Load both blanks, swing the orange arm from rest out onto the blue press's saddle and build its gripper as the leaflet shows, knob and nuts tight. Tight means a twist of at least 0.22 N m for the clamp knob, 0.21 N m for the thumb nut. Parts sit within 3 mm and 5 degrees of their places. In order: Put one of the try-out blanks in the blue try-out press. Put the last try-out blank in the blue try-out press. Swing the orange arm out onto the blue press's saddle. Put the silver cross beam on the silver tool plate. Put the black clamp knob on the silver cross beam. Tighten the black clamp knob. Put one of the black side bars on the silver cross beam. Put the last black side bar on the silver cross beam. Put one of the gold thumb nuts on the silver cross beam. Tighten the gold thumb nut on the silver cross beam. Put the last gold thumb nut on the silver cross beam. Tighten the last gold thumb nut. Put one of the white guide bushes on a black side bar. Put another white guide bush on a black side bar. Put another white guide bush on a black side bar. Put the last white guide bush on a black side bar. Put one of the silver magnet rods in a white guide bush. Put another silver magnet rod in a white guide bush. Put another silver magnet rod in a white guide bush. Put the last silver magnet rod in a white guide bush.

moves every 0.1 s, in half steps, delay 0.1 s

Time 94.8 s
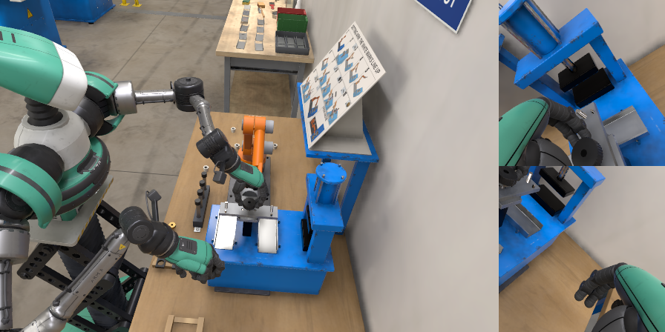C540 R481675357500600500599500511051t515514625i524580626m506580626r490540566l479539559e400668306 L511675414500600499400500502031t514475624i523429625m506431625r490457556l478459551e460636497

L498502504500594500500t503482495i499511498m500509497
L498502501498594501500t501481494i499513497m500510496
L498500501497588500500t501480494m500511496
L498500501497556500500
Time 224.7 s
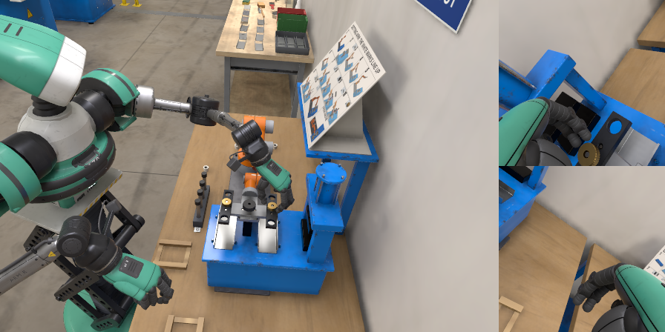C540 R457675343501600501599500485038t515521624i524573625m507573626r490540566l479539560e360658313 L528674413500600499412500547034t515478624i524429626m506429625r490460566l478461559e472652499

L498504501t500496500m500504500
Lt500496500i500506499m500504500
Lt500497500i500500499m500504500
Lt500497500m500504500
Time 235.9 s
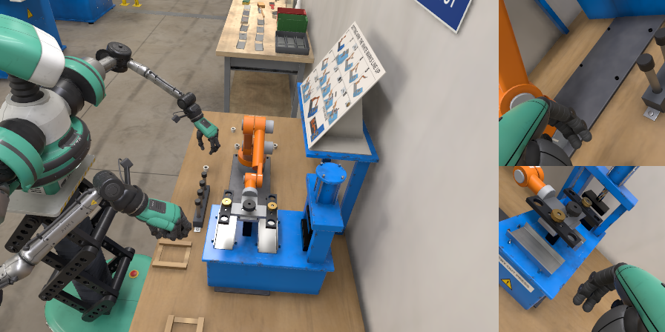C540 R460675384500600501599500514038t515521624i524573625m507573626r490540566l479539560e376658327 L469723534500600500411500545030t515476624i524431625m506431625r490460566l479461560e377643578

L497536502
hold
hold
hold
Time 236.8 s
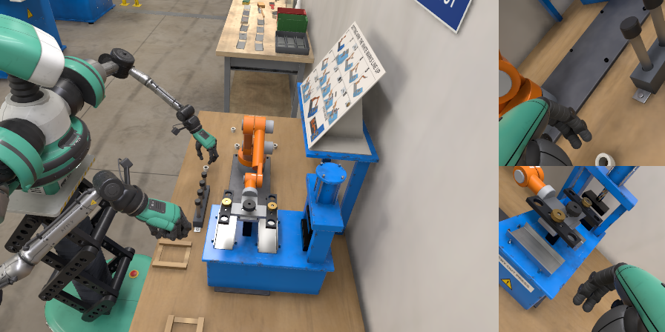C540 R460675384500600501599500514038t515521624i524573625m507573626r490540566l479539560e376658327 L468737534500600500410500545030t515476624i524431625m506431625r490460566l479461560e378649577

L498540501
L498530501500500500500
L500516500
hold
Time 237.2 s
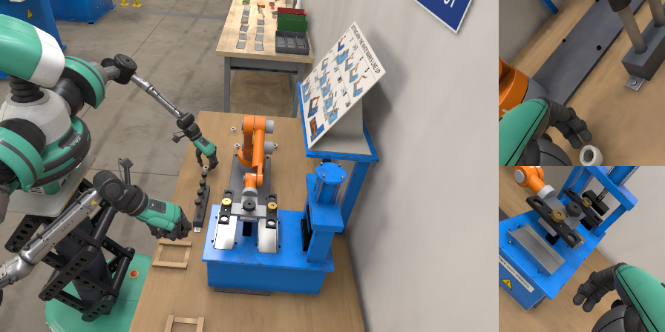C540 R460675384500600501599500514038t515521624i524573625m507573626r490540566l479539560e376658327 L468746535500600500410500544030t515476624i524431625m506431625r490460566l479461560e380655575

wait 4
L500498500
hold
hold
hold
Lt500494500i500505500m500505500
L500500503t500488500i500511500m500510500
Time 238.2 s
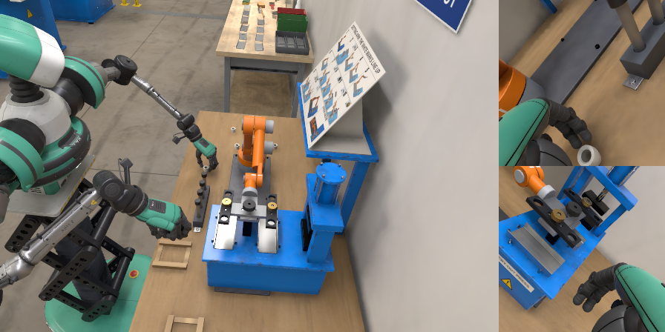C540 R460675384500600501599500514038t515521624i524573625m507573626r490540566l479539560e376658327 L468746534500600500410500544030t515475624i524431625m506431625r490460566l479461560e380655575

Lt500498500i500502500m500501500l500500499
Lt501493498i499503499m500502499r500500498l500500498
Lt502485494i498505497m500505497r500500497l501500497
Lt502480493i498509497m500508497r500500497
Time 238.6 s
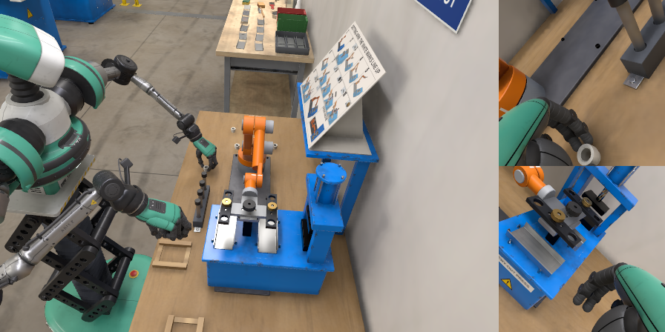C540 R460675384500600501599500514038t515521624i524573625m507573626r490540566l479539560e376658327 L468746535500600500410500544020t515470624i524435625m506435625r490460565l478461559e380655575

L502496499t502483494m500508497r500500497l501499497
L500486497i499511497m499509497r500500497
L501458494r500500497l500500498
L503428488t501484495r500500497l500500498
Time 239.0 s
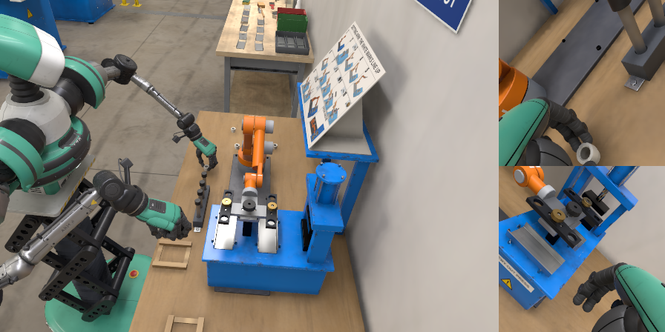C540 R460675384500600501599500514038t515521624i524573625m507573626r490540566l479539560e376658327 L468744535500600500410500544017t515468623i524435625m506436625r490460562l479460555e380654575

L508414464m500508497l500500498
L513414441501498502500r500499497l500499498
L520416429
L520416426500498500500e522508493
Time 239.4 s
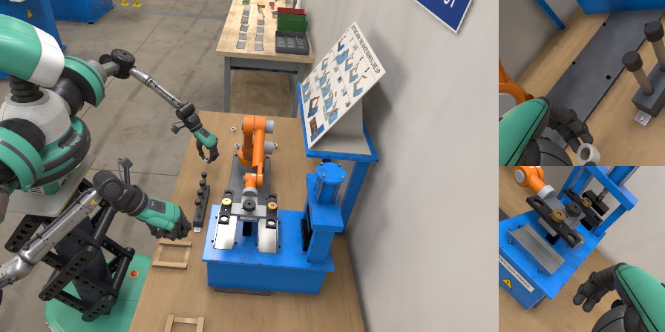C540 R460675384500600501599500514038t515521624i524573625m507573626r490540566l479539560e376658327 L470726525500600500410500543017t515468624i524436625m506437625r490459558l479460553e379649577

L520416426i498509497r499499498l500499498e530510490
L519418424500498500500
L517418425
L518418427498498501500r500498499
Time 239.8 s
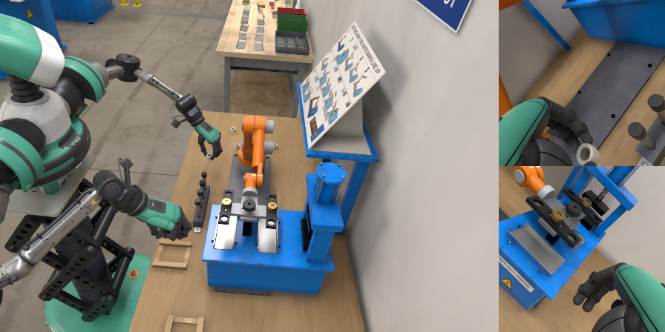C540 R460675384500600501599500514038t515521624i524573625m507573626r490540566l479539560e376658327 L474708509500600501409500542017t515468624i523436625m506437625r490458556l478459551e386652574

L520418426498496501500
L520420423
L520424419
L522428415500498500500
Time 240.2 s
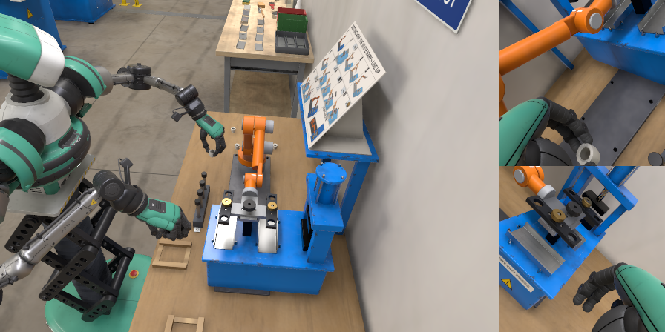C540 R460675384500600501599500514038t515521624i524573625m507573626r490540566l479539560e376658327 L478690493500600500408500540018t515468624i523436625m506437625r490457556l478459551e398658567

L522434412e582502432
L523440409502498499500e580492426
L525444405
L525450402500498500500
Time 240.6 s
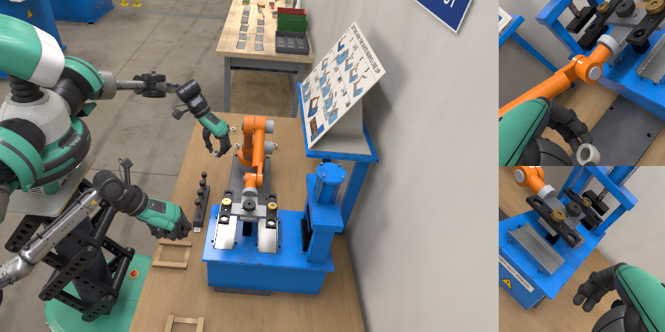C540 R460675384500600501599500514038t515521624i524573625m507573626r490540566l479539560e376658327 L483676474500600501408500539018t515468624i523436625m506437625r490457556l478459551e416659553

L525458399499496498500
L524462398
L526466397499498498500
L526468397
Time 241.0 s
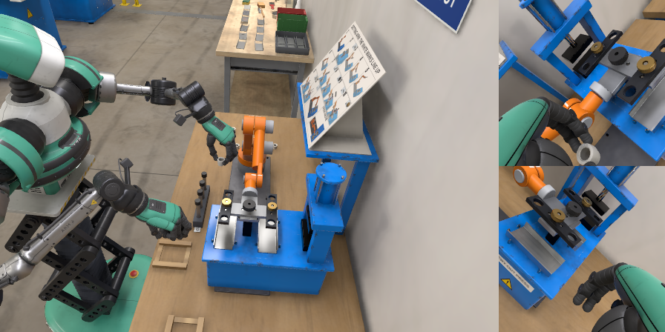C540 R460675384500600501599500514038t515521624i524573625m507573626r490540566l479539560e376658327 L489667452500600500407500537018t515468624i523436625m506437625r490457556l478459551e430655533

L525472395500498500500
L524478401e520462406
L518504430499498498500
L512528462
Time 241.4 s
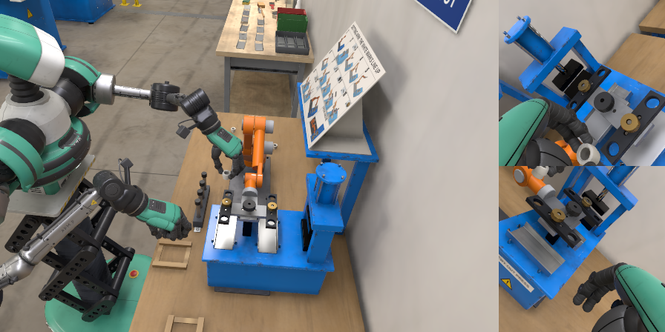C540 R460675384500600501599500514038t515521624i524573625m507573626r490540566l479539560e376658327 L494662432499600501407498536018t515468624i523436625m506437625r490457556l478459551e437648511

L505528486
hold
hold
hold
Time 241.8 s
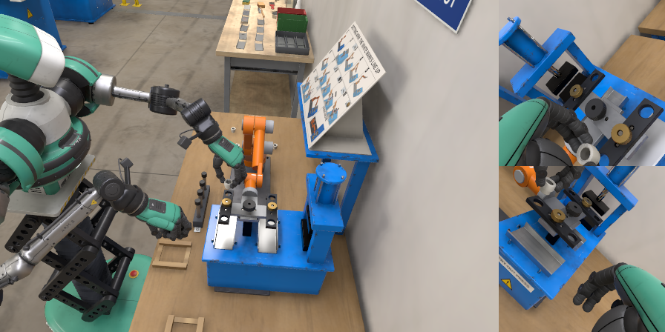C540 R460675384500600501599500514038t515521624i524573625m507573626r490540566l479539560e376658327 L495666427500600500406500535018t515468624i523436625m506437625r490457556l478459551e437649507

L497522500500500497500
L497542502
L501538504499500498500
L505518504
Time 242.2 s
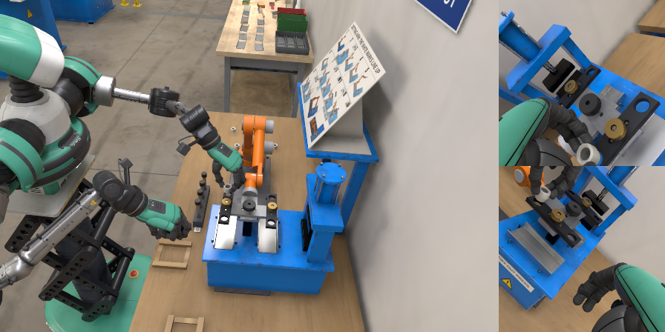C540 R460675384500600501599500514038t515521624i524573625m507573626r490540566l479539560e376658327 L495672427501600500406501535018t515468624i523436625m506437625r490457556l478459551e436652508

L505510504
L504508502
L500512500
L500516500
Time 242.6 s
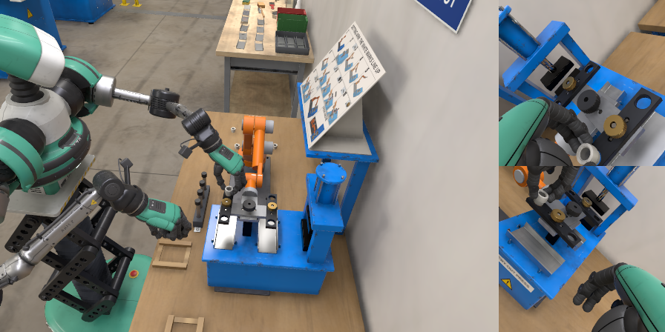C540 R460675384500600501599500514038t515521624i524573625m507573626r490540566l479539560e376658327 L496674427501600500406501535017t515469624i523436625m506437624r490457556l478459551e436653509

L500514500
hold
hold
Lt500483495
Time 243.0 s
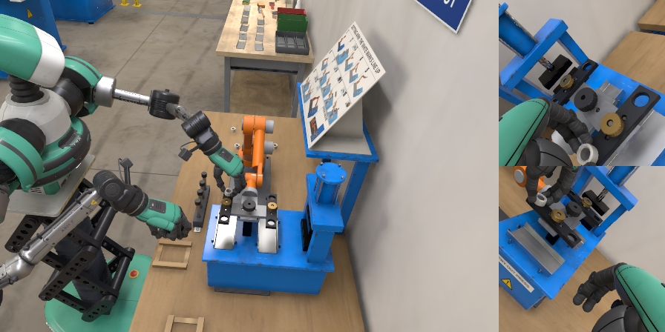C540 R460675384500600501599500514038t515521624i524573625m507573626r490540566l479539560e376658327 L496676427501600500406501535018t515469624i523436625m506437624r490457556l478459551e435654509

Lt500487496i499507498m500506497
L500502500500500500500t500496499i500502499m500502499
L500500500t501500500i500499500m500499500
Lt501501500i500498500m500499500
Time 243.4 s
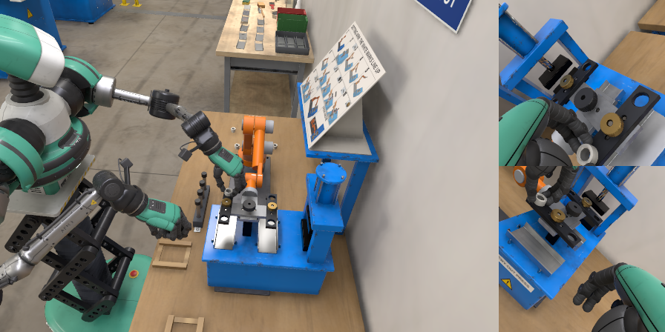C540 R460675384500600501599500514038t515521624i524573625m507573626r490540566l479539560e376658327 L496676427502600499406502535019t514470624i523436624m506436624r490457556l478459551e435654509

Lt501501500i500498500m500498500
Lt500502500i500497500m500498500
L500498500t500503499i500496500m500497500
L500494500t500502500
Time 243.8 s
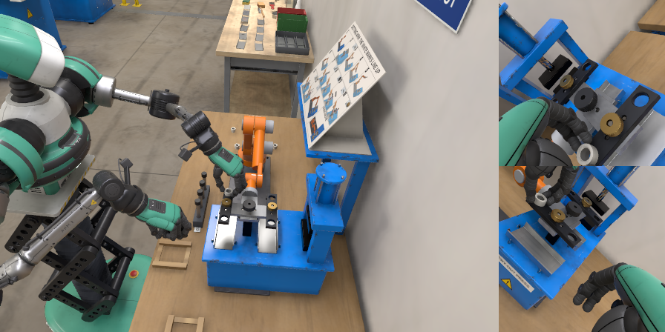C540 R460675384500600501599500514038t515521624i524573625m507573626r490540566l479539560e376658327 L496676427501600500406502535023t515472624i523434624m506434625r490457556l478459551e435654509

L500486500t500502500r500501501l500501501
L500462500t500502501i500500501m500499501r500501502l501503503
L498442507m500499501r500502506l501502505
L486466535499494498500t501502500r500501504
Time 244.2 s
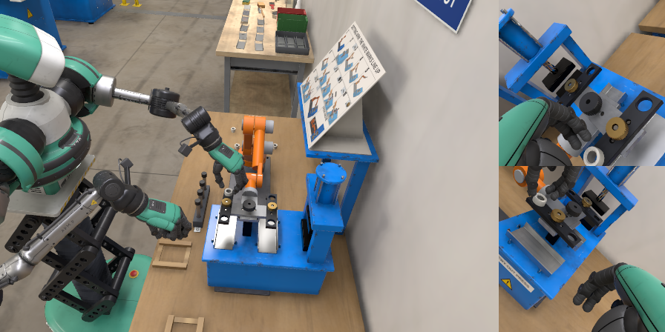C540 R460675384500600501599500514038t515521624i524573625m507573626r490540566l479539560e376658327 L496670427501600500406502535029t514475624i523431625m506432625r490458557l479461553e436653509

L473510567500488500500m501499500r500501507e491514566
L467544584500488500500r500501505l500500502
L467560586501488502500i500499500r500501503
L467568584501486502500r500500502l500500502
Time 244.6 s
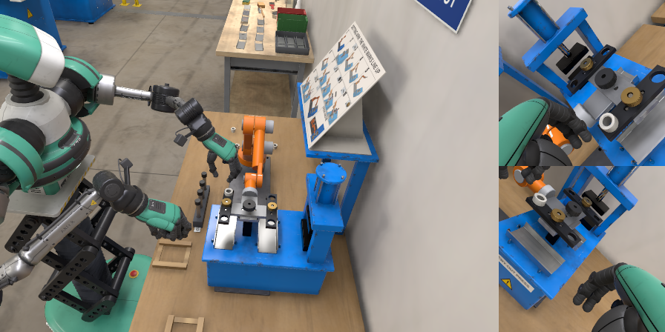C540 R460675384500600501599500514038t515521624i524573625m507573626r490540566l479539560e376658327 L490674441502600499404503528031t515476624i523431626m507431625r490460565l479461557e434655520

L466568582501486502500r500500501
L468566585501488502500l500500502
L472560590501488502500
L475554598501486502500e443510581
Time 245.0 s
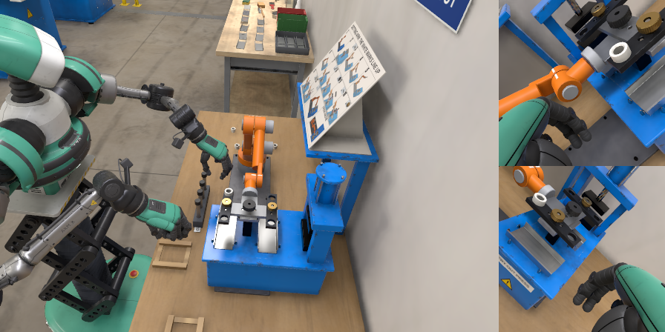C540 R460675384500600501599500514038t515521624i524573625m507573626r490540566l479539560e376658327 L483688459502600500402502518031t515476624i523430626m507430625r490460566l478461559e425663538

L479546600501486502500e440498581
L483538602501488502500
L488532605501488502500
L492526608500486500500
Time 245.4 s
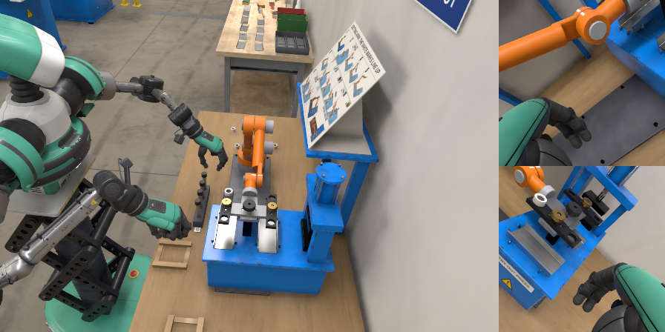C540 R460675384500600501599500514038t515521624i524573625m507573626r490540566l479539560e376658327 L479697481502600500400502508031t515476624i523430626m507430625r490460566l478461559e412664555

L496520610500486500500
L502520610501488502500
L508520608500488503500
L514522607500486500500
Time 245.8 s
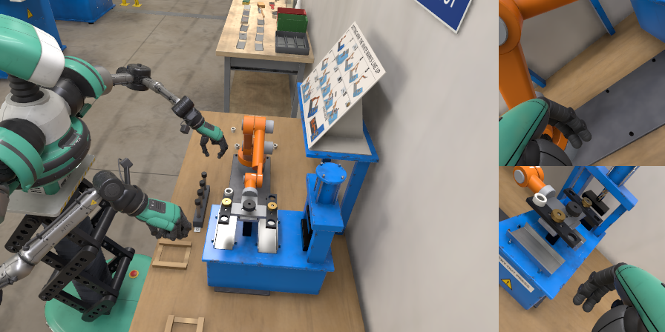C540 R460675384500600501599500514038t515521624i524573625m507573626r490540566l479539560e376658327 L479702505501600500400501499031t515476624i523430626m507430625r490460566l478461559e397658568

L518526606500486500500
L523530605500486500500
L529530603500486500500
L532532601500488500500
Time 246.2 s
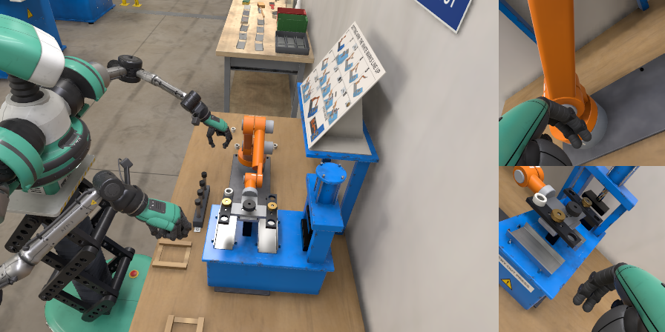C540 R460675384500600501599500514038t515521624i524573625m507573626r490540566l479539560e376658327 L483708528501600500401501488031t515476624i523430626m507430625r490460566l478461559e388652573

L535534598502488499500
L535536598502486499500e506502498
L537536597500486500500e511506495
L538536599500488500500
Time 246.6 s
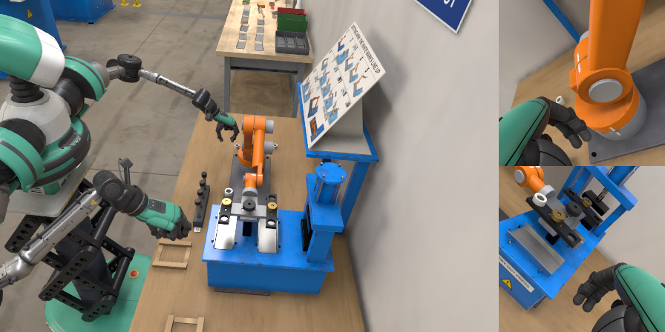C540 R460675384500600501599500514038t515521624i524573625m507573626r490540566l479539560e376658327 L491716550500600500402500479031t515476624i523430626m507430625r490460566l478461559e387652574

L537538597502488499500
L537538597502486499500
L535538591502486499500
L526542565
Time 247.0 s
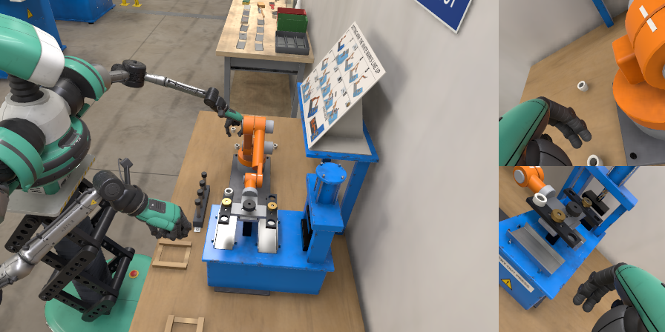C540 R460675384500600501599500514038t515521624i524573625m507573626r490540566l479539560e376658327 L499724571500600500405500469031t515476624i523430626m507430625r490460566l478461559e392656571

L514544537502496499500
L505530514
hold
hold
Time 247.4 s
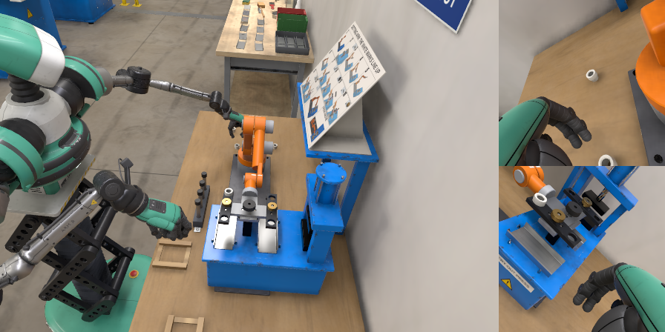C540 R460675384500600501599500514038t515521624i524573625m507573626r490540566l479539560e376658327 L502732579500600500406500467031t515476624i523430626m507430625r490460566l478461559e396661567

hold
hold
hold
L501524502i500501500
L501546504
